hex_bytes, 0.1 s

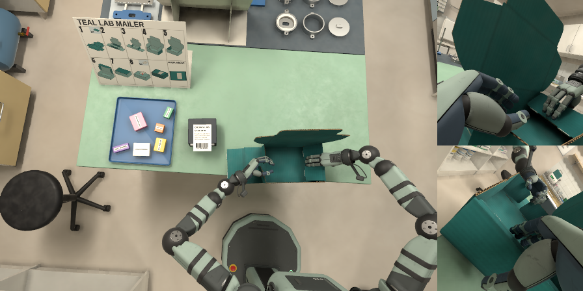R 440 1062 113, -17 99 -1, -99 -17 -3, 74, tips 13 3 104, 18 89 104, 4 90 105, -11 87 102. L 230 1027 91, 98 17 -7, -12 29 -95, 16, tips 17 -28 103, 17 -56 105, 4 -57 105, -9 -55 101. Base. Camera 1964, 1 98 18, 100 -1 0

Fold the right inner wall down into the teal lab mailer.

7FB7F682A87E7FF801292801829800800800800800800800800800800800800800800800800BC3800800800800800800800800800800800800800800800
